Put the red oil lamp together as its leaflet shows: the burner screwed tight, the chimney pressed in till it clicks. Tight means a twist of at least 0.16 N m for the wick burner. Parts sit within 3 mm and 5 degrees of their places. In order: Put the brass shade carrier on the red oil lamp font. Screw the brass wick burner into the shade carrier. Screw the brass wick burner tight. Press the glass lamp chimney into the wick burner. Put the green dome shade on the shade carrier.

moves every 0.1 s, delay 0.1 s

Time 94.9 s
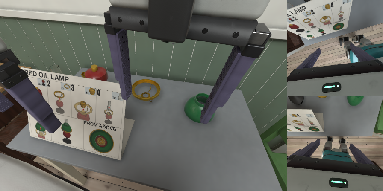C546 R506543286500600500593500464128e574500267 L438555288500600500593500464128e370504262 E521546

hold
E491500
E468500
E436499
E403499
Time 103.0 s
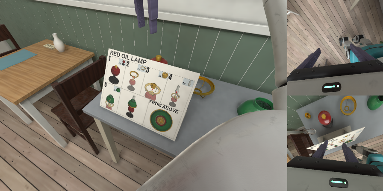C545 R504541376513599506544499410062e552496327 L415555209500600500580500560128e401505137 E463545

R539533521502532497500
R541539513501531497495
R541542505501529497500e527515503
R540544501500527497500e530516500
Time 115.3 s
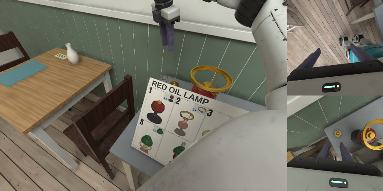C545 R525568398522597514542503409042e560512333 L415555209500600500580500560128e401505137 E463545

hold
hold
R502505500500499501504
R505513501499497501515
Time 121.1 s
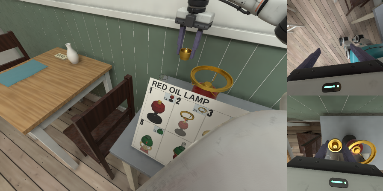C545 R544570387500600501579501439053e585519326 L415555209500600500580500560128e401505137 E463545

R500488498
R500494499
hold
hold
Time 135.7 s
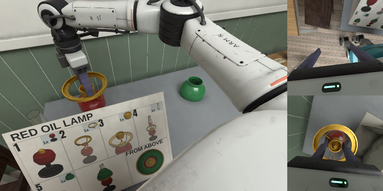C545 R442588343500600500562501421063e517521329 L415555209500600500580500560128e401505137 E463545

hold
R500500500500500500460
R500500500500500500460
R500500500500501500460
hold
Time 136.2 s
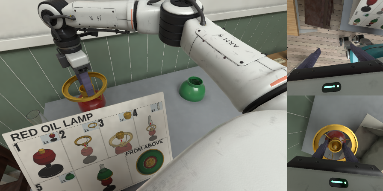C545 R442588343500600500562500421053e517521330 L415555209500600500580500560128e401505137 E463545

R499500500500500500460
R499500500500500500490
R499500500500501500490
R499500500500510500490
R499500500500522500500
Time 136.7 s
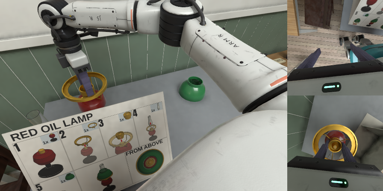C545 R442588343500600500560500420053e516521329 L415555209500600500580500560128e401505137 E463545

R499500500500537500500
R499500501500549500500
R499500501500554500500e499494498
R499500501500555500500
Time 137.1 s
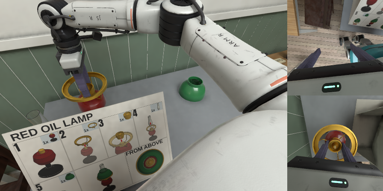C545 R442588343500600500504500400053e516520329 L415555209500600500580500560128e401505137 E463545

R499500501500555500500
R499500501500556501500
R499500501500556501500
R499500501500555501500
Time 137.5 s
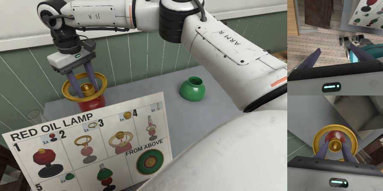C545 R442588343500600500428500430053e516518329 L415555209500600500580500560128e401505137 E463545

R499500502500555501500
R499500502500556501500
R500500502500555501500e500493499
R500500502500555501500
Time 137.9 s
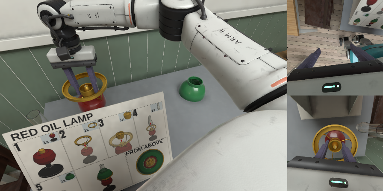C545 R442588343500600500400500506053e516516328 L415555209500600500580500560128e401504137 E463545

R500500502500555501500
R500500502501555501500
R500500502501555501500
R500500502501553501500
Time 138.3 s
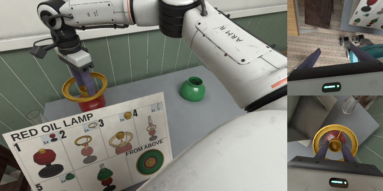C545 R442589343500600500437500578053e515515327 L415555209500600500580500560128e401505137 E463545

R501500502501543501500
R501500501501530500500
R501500501501515500500
hold
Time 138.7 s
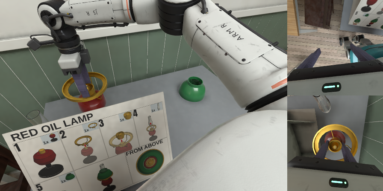C545 R442589343500600500489500599053e515513327 L415555209500600500580500560128e401505137 E463545

hold
R501500501501500500515
R501500501501500500510
hold
hold
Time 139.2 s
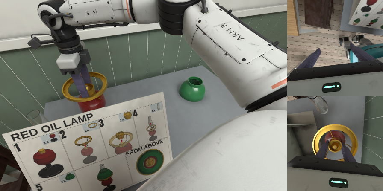C545 R442589343500600500491500600063e515513327 L415555209500600500580500560128e401505137 E463545

R500500500500498500500
R499500500500489500500
R499500500500479500500
R500500500500467500500
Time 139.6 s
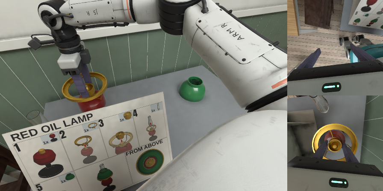C545 R442589343500600500479500598063e515514327 L415555209500600500580500560128e401505137 E463545

R501500500500459500500
R500500500500455500500
R500500500500454500500
R500500500500455500500
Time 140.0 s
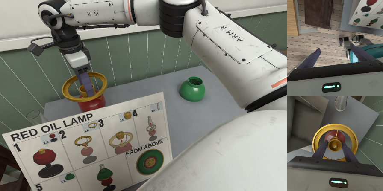C545 R442589343500600500426500567063e516516328 L415555209500600500580500560128e401505137 E463545

R500500500500455500500
R500500500501454500500
R500500500501454500500
R500500500500455500500
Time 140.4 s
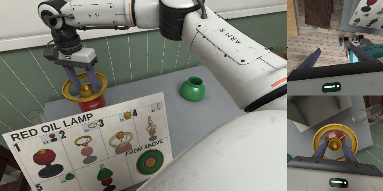C545 R442589343500600501400500504063e516518328 L415555209500600500580500560128e401505137 E463545

R500500500500455500500
R500500500500455500500
R500500500500454500500
R500500500500454500500
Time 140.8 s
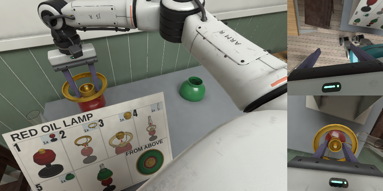C545 R442588343500600500421500439063e516520329 L415555209500600500580500560128e401505137 E463545

R500500500500455500500
R500500500500455500500
R500500500500455500500
R500500500500454500500
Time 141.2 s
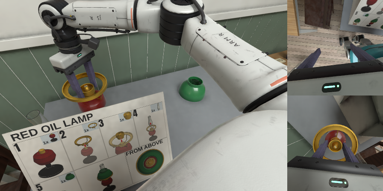C545 R442588343499600500478500402063e517521329 L415555209500600500580500560128e401505137 E463545

R500500500501454499500
R500499500501455500500
R500499499500462500500
R500500500500471499460
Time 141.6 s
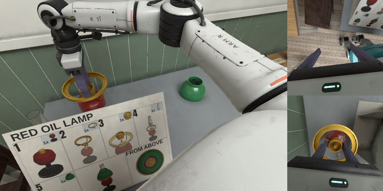C545 R442588343499600501544501410063e517522330 L415555209500600500580500560128e401505137 E463545

R500500500500483499460
R499500500500494500460
hold
R500500501500500500460
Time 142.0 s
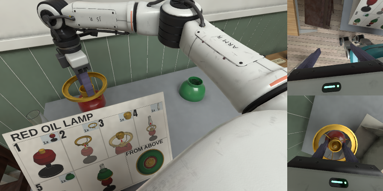C545 R442588343500600501562500422054e516522330 L415555209500600500580500560128e401505137 E463545

R500501501500500500490
R500502501500500500490
R500502501500501500490
R500503501
hold
R500504501
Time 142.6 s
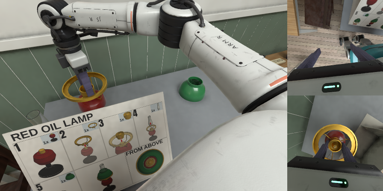C545 R442588344500600501562500422054e516523330 L415555209500600500580500560128e401505137 E463545

hold
R500504501500501500500
R500504501500514500500
R500504501500532501500
R500504501500542501500
R500504501500546500500
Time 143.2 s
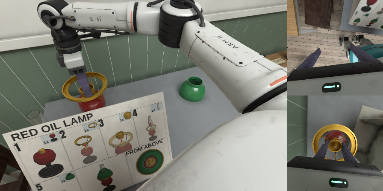C545 R442588343500600500527500404054e516522330 L415555209500600500580500560128e401505137 E463545

R500504501500547500500
R500504501500546500500
R500504501500546500500
R500504501500547501500
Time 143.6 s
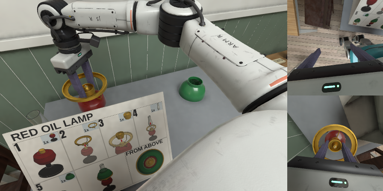C545 R442588343500600500459500409054e516522330 L415555209500600500580500560128e401505138 E463545

R500504501500547501500
R500504501500546500500
R500504502500546500500
R500504502500547501500
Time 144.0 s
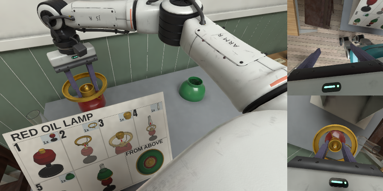C545 R442588343500600501410500456054e516521329 L415555209500600500580500560128e401505137 E463545

R500504502500547501500
R500504502500547501500
R500504502500546501500
R500504502500546501500
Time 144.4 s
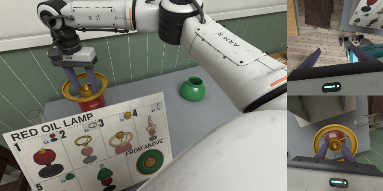C545 R442588343500600500403500524054e516520329 L415555209500600500580500560128e401505137 E463545

R500504502500546501500
R500504502500545501500
R500504502500540501500
R500503502501530501500
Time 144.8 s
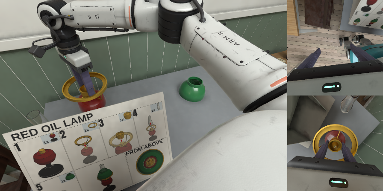C545 R442589343500600500436500577054e516519329 L415555209500600500580500560128e401505137 E463545

R501504502501522501500
R501504502501518501500
R501504502501513500500
R500503501500508500500
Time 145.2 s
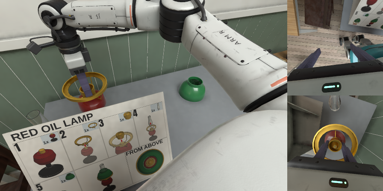C545 R442589343500600500457500590054e516519329 L415555209500600500580500560128e401505137 E463545

hold
hold
R500500500500500500500
hold
hold
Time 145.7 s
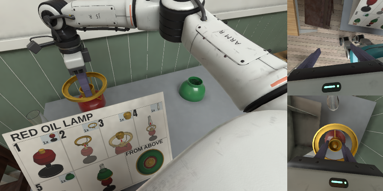C545 R443589343500600500458500591053e516518329 L415555209500600500580500560128e401505137 E463545

hold
R499500500500500500514
R499500500500500500512
hold
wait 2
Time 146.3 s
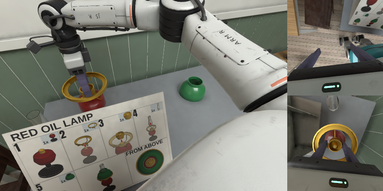C545 R442589343500600500458500591065e516518329 L415555209500600500580500560128e401505137 E463545

hold
R501499500
R500495500500502500500
R499487501
R499473500
R498464498500500501504
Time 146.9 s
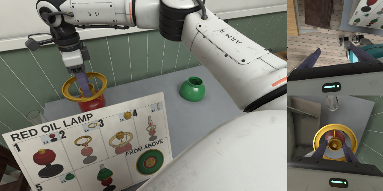C545 R442584344500600500460500592065e516516328 L415555209500600500580500560128e401505137 E463545

R492466494499499503500
R483475487498498505508
R470489478497498507500
R460501471495498510506
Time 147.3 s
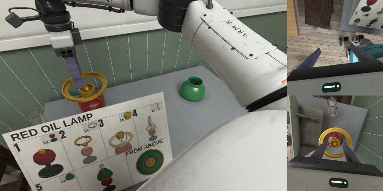C545 R437571339494600498458499591073e513512325 L415555209500600500580500560128e401505137 E463545

R455508466494498512500
R454510466494498513500
R457514469495498512500
R463517474496498510500
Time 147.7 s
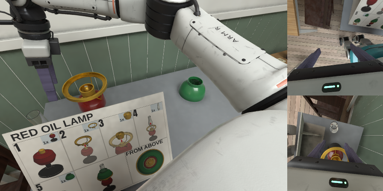C545 R417575325477597489456500590080e506517323 L415555209500600500580500560128e401505137 E463545

R474521483497499506500
R484522491498499504500
R492517495
R497510498
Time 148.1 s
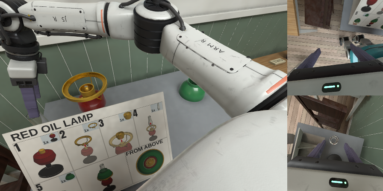C545 R407584318470594485454500589080e502523321 L415555209500600500580500560128e401505137 E463545

R499505499
hold
hold
R499505500
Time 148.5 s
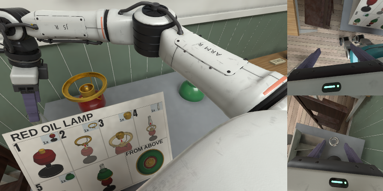C545 R407586317469594485454500589080e502524321 L415555209500600500580500560128e401505137 E463545

R497511498
R495519497
R493525496500500500489
R493527495
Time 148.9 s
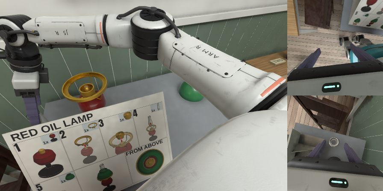C545 R405592317470594485454500589080e500528320 L415555209500600500580500560128e401505137 E463545

R493525495500499500479
R494522496
R495519497500500500497
R497513498
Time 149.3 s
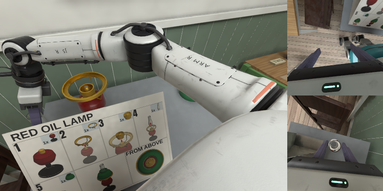C545 R402602315470594484453500588055e497533318 L415555209500600500580500560128e401505137 E463545

R499507499
R499503500
hold
hold
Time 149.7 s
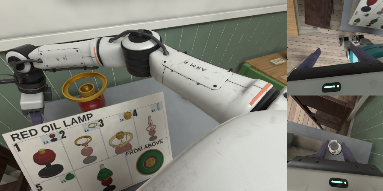C545 R402605314470594484453500588056e496534318 L415555209500600500580500560128e401505137 E463545

R500500500500500500460
R500499500500500500460
R500499500500500500460
R500500500500500500460
R500500500500500500490
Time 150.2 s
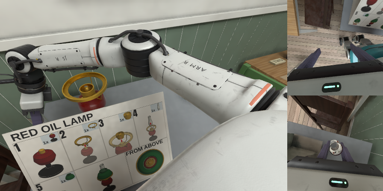C545 R402605314470594484453500588042e496534318 L415555209500600500580500560128e401505137 E463545

R500500500500500500490
R500500500500500500490
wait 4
R500493500
R501483500
R502468501500499500500
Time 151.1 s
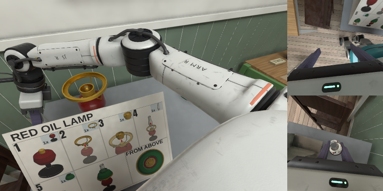C545 R402602314470594484453500588041e497533318 L415555209500600500580500560128e401505137 E463545

R505455503501498501500
R507445505502497501500
R509441505502496501500
R510440505502495501500
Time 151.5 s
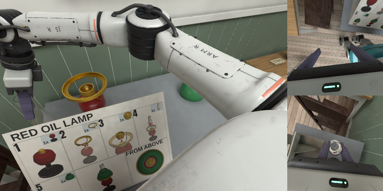C545 R405579316469594485449497586041e500521319 L415555209500600500580500560128e401505137 E463545

R510440505502495501500
R512440507503495501500
R515442509503495502500
R523448514503494502500
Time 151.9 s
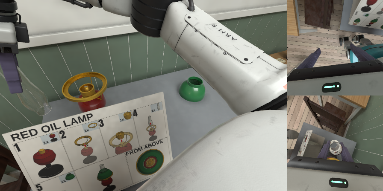C545 R410553319468594487443492582041e504508318 L415555209500600500580500560128e401505137 E463545

R532455518503494503500
R542468523503494503500
R549481526503494502500
R550496527502495501500
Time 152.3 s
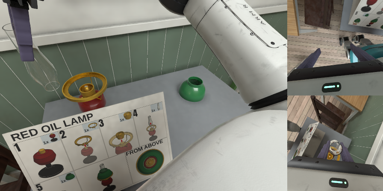C545 R428538329465593489436485576041e520503325 L415555209500600500580500560128e401505137 E463545

R546507525501496501500
R534517518501497501500
R521523511501498500500
R510521505
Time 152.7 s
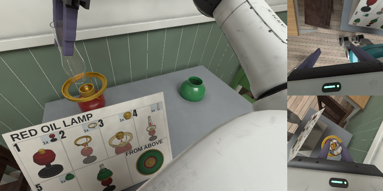C545 R443544337464592489433482572041e537508332 L415555209500600500580500560128e401505137 E463545

R503514502
R501507500
hold
hold
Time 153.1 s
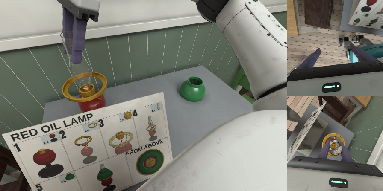C545 R444548338464593489433483572041e538510333 L415555209500600500580500560128e401505137 E463545

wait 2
R499501500
R499503501500499501500
R499505501
R499505501
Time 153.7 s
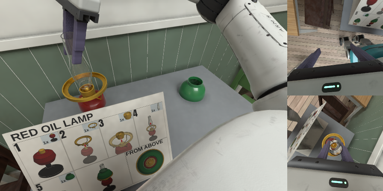C545 R444549338464592488432482572041e538511333 L415555209500600500580500560128e401505137 E463545

R499505501501500500500
R499506501
R500506501
R500505501500500501500
